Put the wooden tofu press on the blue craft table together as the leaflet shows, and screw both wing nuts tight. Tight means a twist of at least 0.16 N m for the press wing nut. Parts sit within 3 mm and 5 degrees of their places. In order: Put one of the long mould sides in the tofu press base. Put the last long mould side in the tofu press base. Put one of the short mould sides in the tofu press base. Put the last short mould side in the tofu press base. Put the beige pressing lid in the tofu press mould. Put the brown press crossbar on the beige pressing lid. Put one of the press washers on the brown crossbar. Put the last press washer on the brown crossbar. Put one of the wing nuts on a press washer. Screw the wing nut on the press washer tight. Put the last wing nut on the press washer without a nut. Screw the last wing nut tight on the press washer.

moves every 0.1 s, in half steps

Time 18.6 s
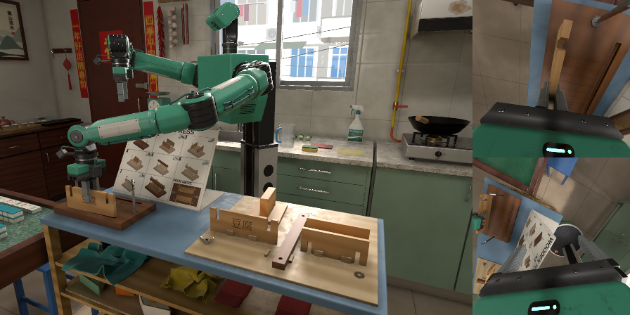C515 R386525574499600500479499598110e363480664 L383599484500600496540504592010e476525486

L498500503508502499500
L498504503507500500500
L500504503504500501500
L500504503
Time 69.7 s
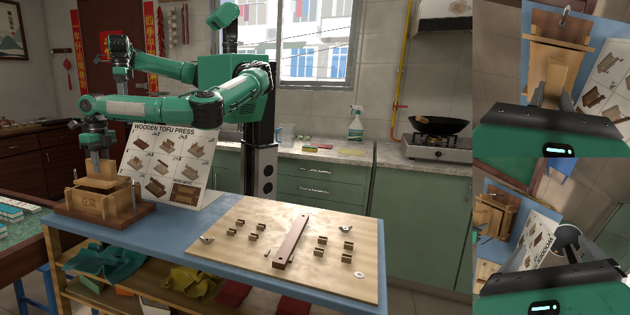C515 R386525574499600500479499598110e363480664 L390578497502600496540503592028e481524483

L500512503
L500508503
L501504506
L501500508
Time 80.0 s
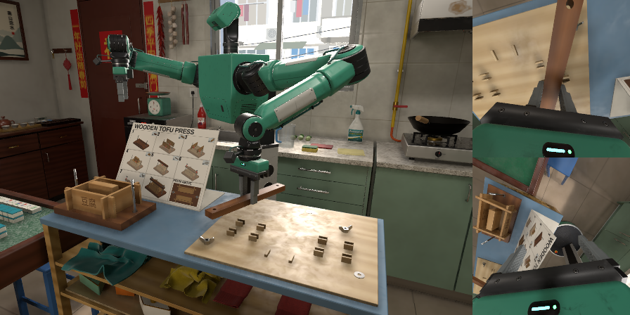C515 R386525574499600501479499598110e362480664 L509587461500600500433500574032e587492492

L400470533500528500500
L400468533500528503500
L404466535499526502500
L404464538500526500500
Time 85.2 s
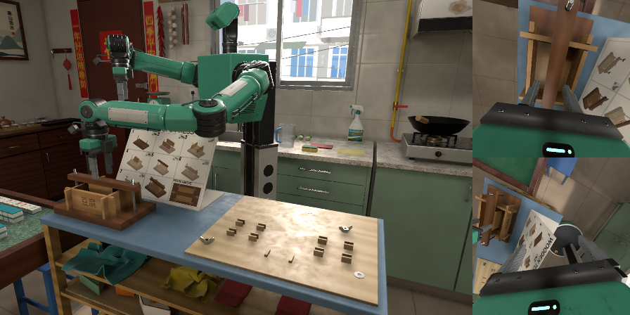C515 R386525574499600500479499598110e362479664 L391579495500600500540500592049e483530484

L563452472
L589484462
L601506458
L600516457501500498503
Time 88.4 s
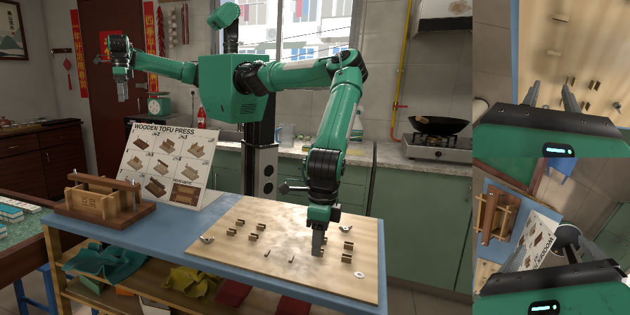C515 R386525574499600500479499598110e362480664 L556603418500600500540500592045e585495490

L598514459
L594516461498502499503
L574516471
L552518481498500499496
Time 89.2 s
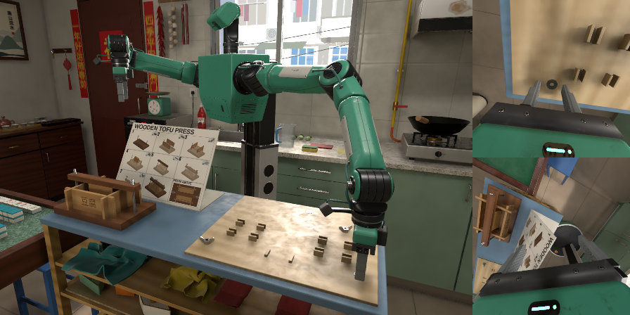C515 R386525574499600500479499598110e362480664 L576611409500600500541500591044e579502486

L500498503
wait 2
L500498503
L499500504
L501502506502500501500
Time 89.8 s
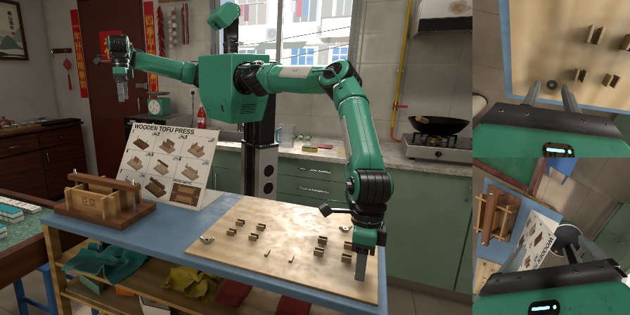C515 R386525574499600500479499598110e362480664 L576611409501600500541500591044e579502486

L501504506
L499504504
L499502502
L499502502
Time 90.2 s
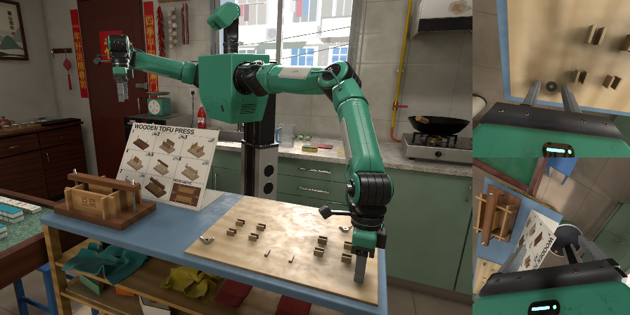C515 R386525574499600500479499598110e362480664 L576613409500600500541500591044e579503486

L499502504
L499502504
L500496503
hold
L500498503
hold
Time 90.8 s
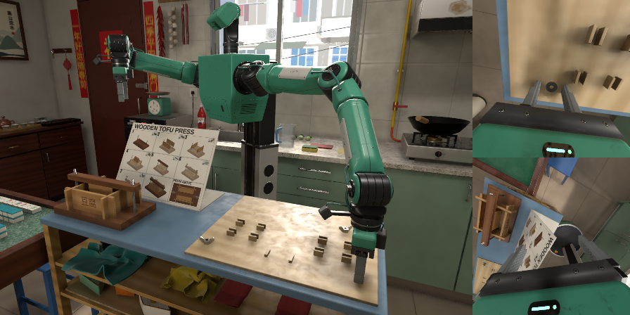C515 R386525574499600500479499598110e362480664 L576613409500600500541500591044e578504485

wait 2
L499496504
L501496506500500500460
L502496504500500500460
L502496504500500500468
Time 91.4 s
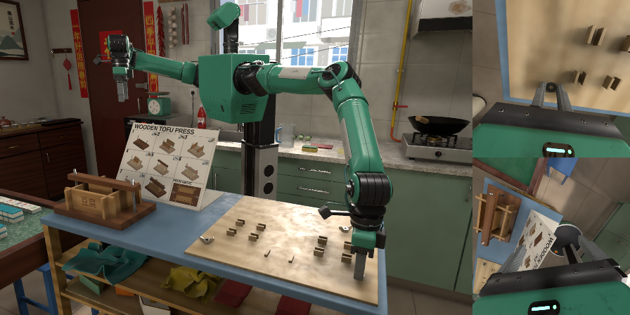C515 R386525574499600500479499598110e362480664 L576613410500600501541499591022e579503486

hold
hold
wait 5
L495484506
L483474512
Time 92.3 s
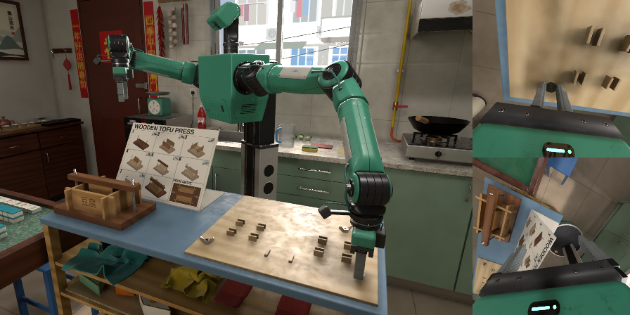C515 R386525574499600501479499598110e362480664 L576612410500600501541499591021e579502486

L454472525
L423476540499500502500
L408474546
L405472546
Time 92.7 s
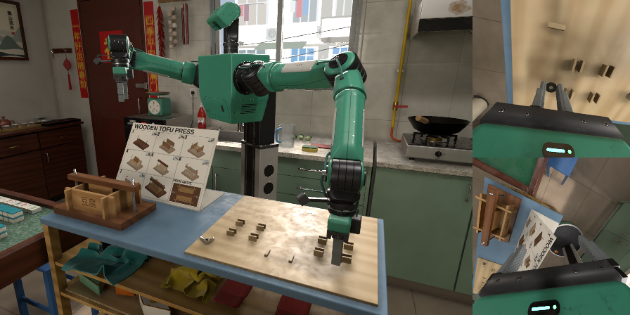C515 R386525574499600500479499598110e362480664 L562607417500600500541500591021e584496489

L404474548
L402478547
L401478546
L402476544
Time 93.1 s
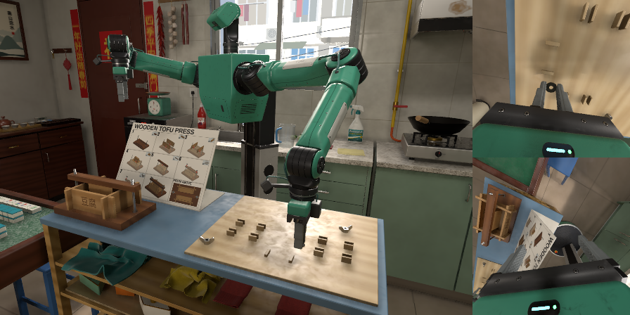C515 R386525574499600501479499598110e362480664 L543603426500600500541500591021e584493490

L402476547
L402474547
L401476546
L400476543
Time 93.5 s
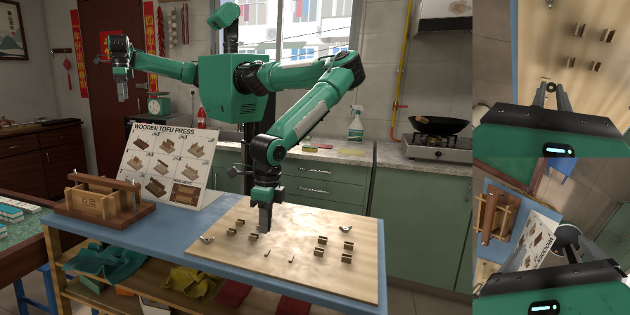C515 R386525574499600500479499598110e362480664 L519597437500600500541500591021e582496488

L405478544
L408478546
L406478549
L400476550
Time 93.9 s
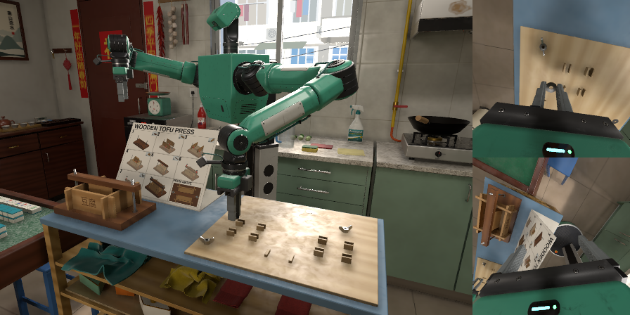C515 R386525574499600501479499598110e362480664 L499593446500600500541500591021e577502484

L401476548
L405478546
L405476546e438544473
L402472547e430538473
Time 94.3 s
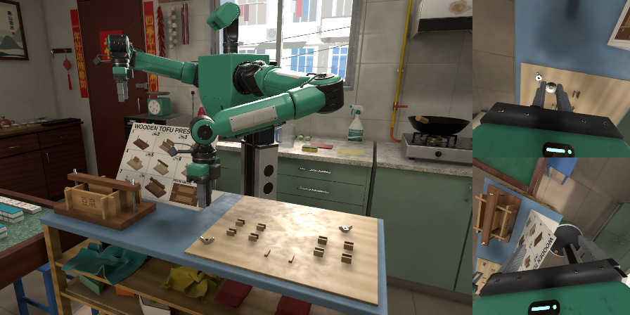C515 R386525574499600501479499598110e362480664 L478588456500600500541500591021e566512479

L402470547
L404472548
L405474546
L405476546
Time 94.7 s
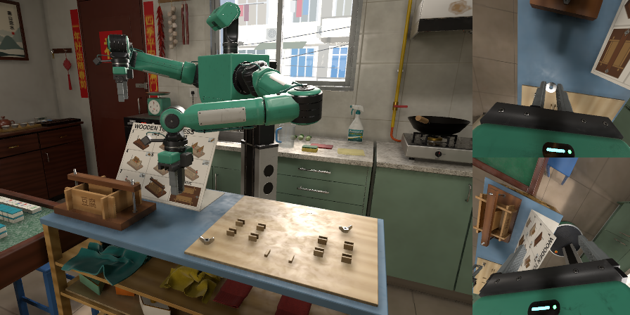C515 R386525574499600500479499598110e362480664 L459583465500600500541500591021e549520475

L402478547
L401478546
L401478548
L404478548499500502500
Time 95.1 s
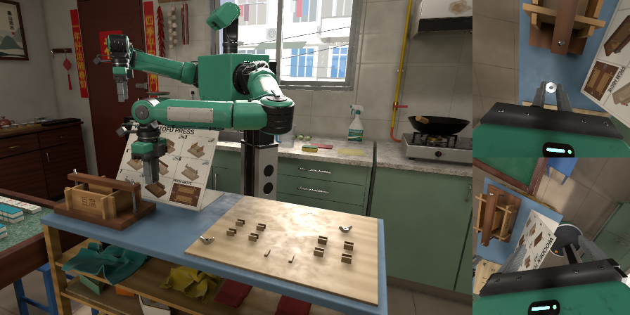C515 R386525574499600501479499598110e362480664 L435578476500600500541500591021e528526473

L411478546
L424478541
L454494528
L482510514
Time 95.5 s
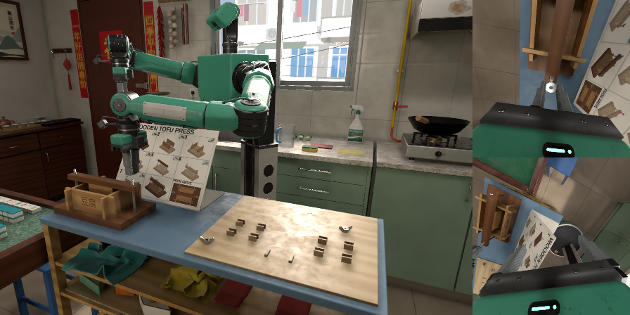C515 R385525574499600500479499598110e363480663 L419575484500600500541500591021e512529475

L498510506
hold
hold
hold
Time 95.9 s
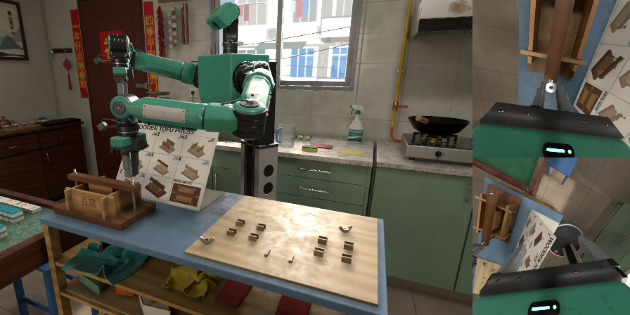C515 R386525574499600500479499598110e363480664 L419577484499600500541501591021e512529475

L499506502
L497514500498500499500
L497514500
L499510502
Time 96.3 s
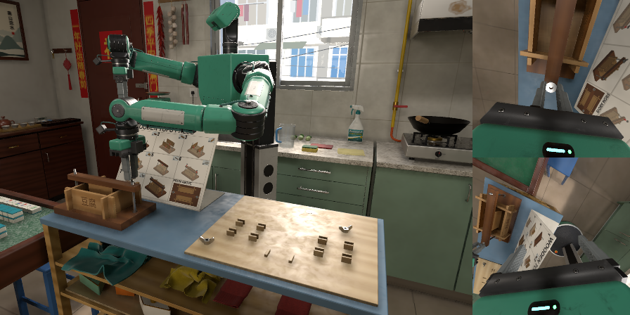C515 R386525574499600500479499598110e363480664 L418579484500600499541501591021e511530475

L502510501
L503512502
L500516503
L500514503
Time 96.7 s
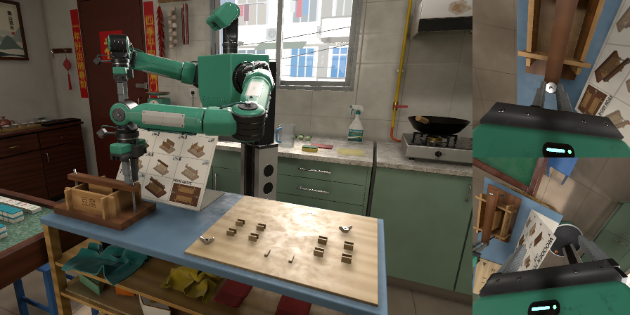C515 R386525574499600500479499598110e362480664 L418583484500600499541501591022e511531475

L500510503
hold
L500500503
hold
hold
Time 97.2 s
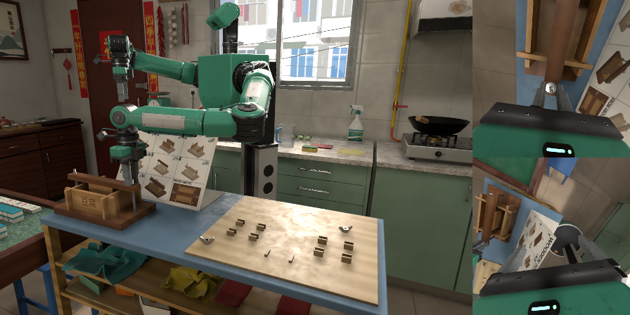C515 R386525574499600500479499598110e363480664 L418584484500600499541501591022e511532476

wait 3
L500500503
hold
hold
L500500503500500500515
hold
hold
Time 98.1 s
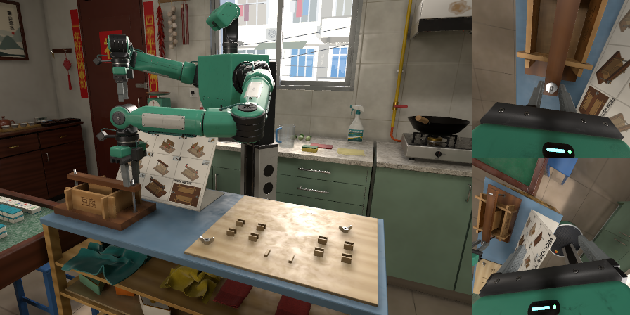C515 R386525574499600500479499598110e363480663 L418584484500600499541501591037e511532476

hold
L500488503
L502472504
L516462505
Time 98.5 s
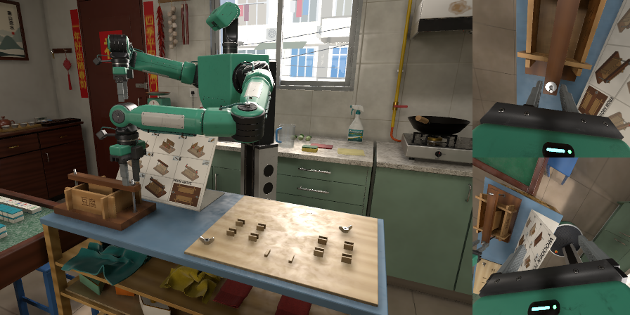C515 R386525574499600500479499598110e363480664 L418582484500600499541501591037e511531475

L544460508
L571472508
L591496508
L601514508501500498504
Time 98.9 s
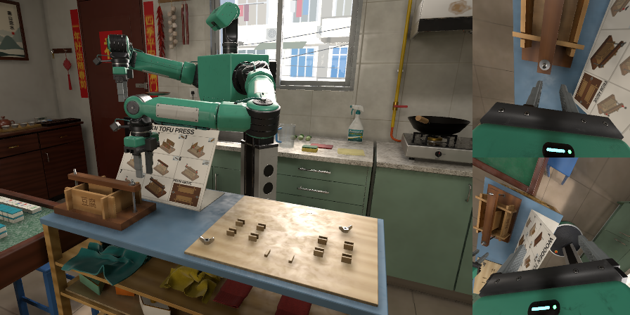C515 R386525574499600500479499598110e363480664 L432577485499600499541501591037e524528473

L606520512
L606520515
L606520515
L605520514
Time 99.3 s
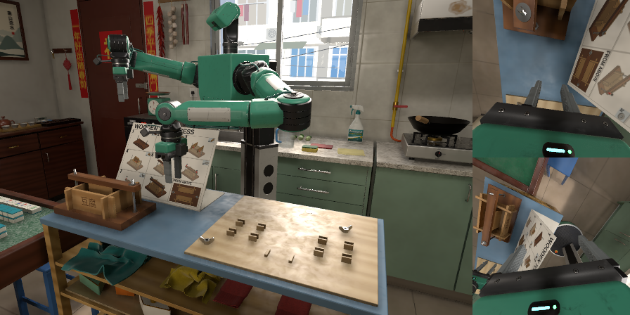C515 R386525574499600500479499598110e362480664 L455582487500600499541501591041e547523475

L607518510
L607518510
L606520512
L605520514
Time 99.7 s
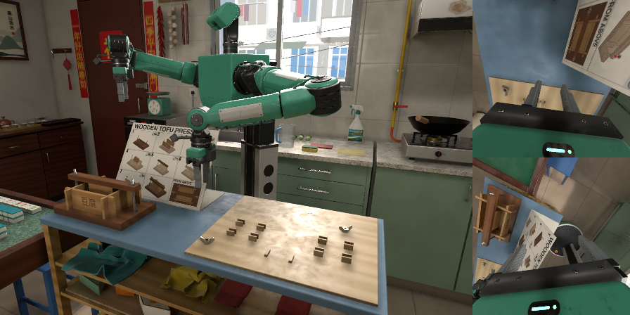C515 R386525574499600500479499598110e362480664 L478587489500600499541501591041e568511480

L605520514
L606520512
L606518512
L606518512e552430547
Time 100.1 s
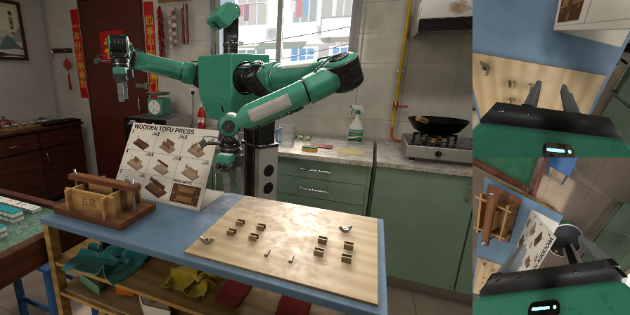C515 R386525574499600500479499598110e362480664 L500592491500600499541500591041e583494489

L605524514e545440546
L604526515502498501505
L605524516
L605522514
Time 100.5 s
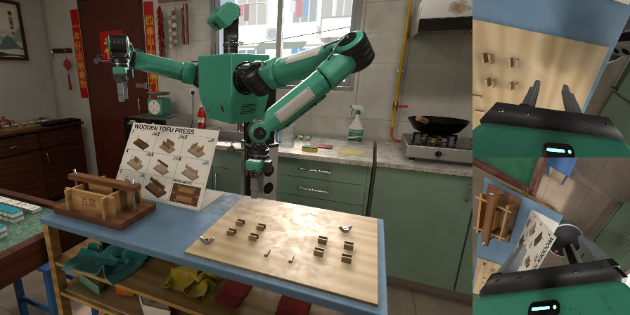C515 R386525574499600500479499598110e362480664 L523597493500600500540500592046e592480499

L604524508500500500497
L604522505
L605518506
L606516509e508468526
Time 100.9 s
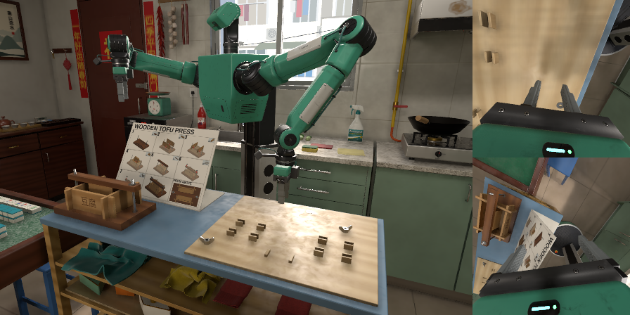C515 R386525574499600500479499598110e362480663 L546602494499600500540500592043e595469506

L603518510e506476519
L587520508e500486507
L562520507e496498499
L538520506501500498504e498510493
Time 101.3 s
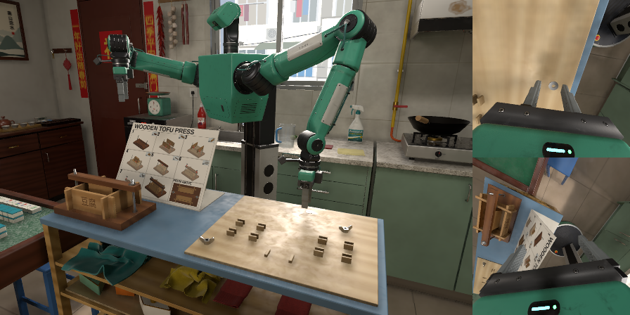C515 R386525574499600500479499598110e362480663 L564607495499600500540500592043e595465509

L519524504
L508520503
L500510503498500499497
hold
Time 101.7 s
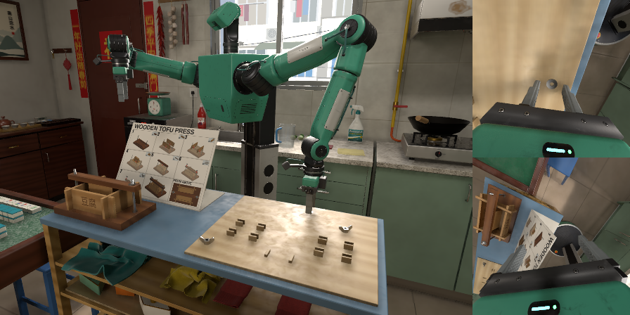C515 R386525574499600501479499598110e362480663 L567611495500600501540499592043e596469508

hold
hold
hold
hold
L500500503
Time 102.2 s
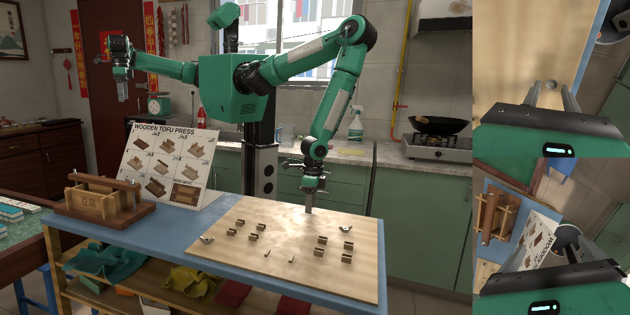C515 R386525574499600500479499598110e362480663 L566611495500600500540500592044e596469508

L501502506
L499504504499500502500
hold
L499502502
